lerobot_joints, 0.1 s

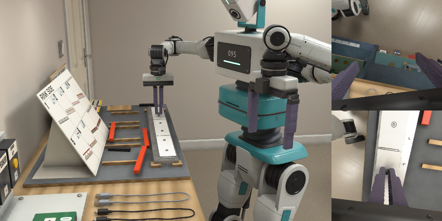R joints 66 83 -66 137 -92 92 -15, 300 -317 61, 0 0 -100, 93 -36 0, 8. L joints 123 89 -99 123 -76 109 -144, 310 400 180, 0 0 -100, 0 100 0, 128. Torso joints 400. Base. Camera 972 1128 531, -42 -86 -28, -90 44 -1
{"right_j1.pos": 66.2, "right_j2.pos": 82.7, "right_j3.pos": -66.1, "right_j4.pos": 136.8, "right_j5.pos": -91.8, "right_j6.pos": 92.4, "right_j7.pos": -15.2, "right_grip.pos": 6, "left_j1.pos": 122.6, "left_j2.pos": 89.3, "left_j3.pos": -98.8, "left_j4.pos": 123.3, "left_j5.pos": -76.0, "left_j6.pos": 109.4, "left_j7.pos": -143.6, "left_grip.pos": 100, "t1.pos": 399.9, "forward.pos": 0.0, "left.pos": 0.0, "turn_left.pos": 0.0}

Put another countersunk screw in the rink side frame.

{"right_j1.pos": 65.6, "right_j2.pos": 82.7, "right_j3.pos": -66.4, "right_j4.pos": 136.8, "right_j5.pos": -92.4, "right_j6.pos": 91.7, "right_j7.pos": -15.2, "right_grip.pos": 4, "left_j1.pos": 122.6, "left_j2.pos": 89.3, "left_j3.pos": -98.8, "left_j4.pos": 123.3, "left_j5.pos": -76.0, "left_j6.pos": 109.4, "left_j7.pos": -143.6, "left_grip.pos": 100, "t1.pos": 399.9, "forward.pos": 0.0, "left.pos": 0.1, "turn_left.pos": 0.0}
